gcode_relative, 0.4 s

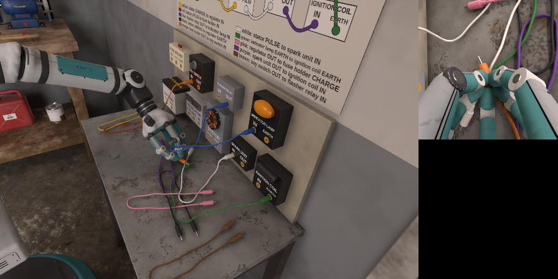R 599 -226 41, 10 -73 -68, 1 68 -73, 9, tips 0 -12 147, 11 -4 147, 8 10 147, -8 10 147, -12 -4 147. Base. Camera 216 -711 553, 59 55 -59, 71 -70 5

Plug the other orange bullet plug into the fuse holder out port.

G91 G1 X-0.4 Y0.1 Z1.2 A0.0 B0.0 C0.0 S0.0
M100 (middle) -1.1 -0.7 -1.4
M100 (ring) 0.9 -0.4 -1.0
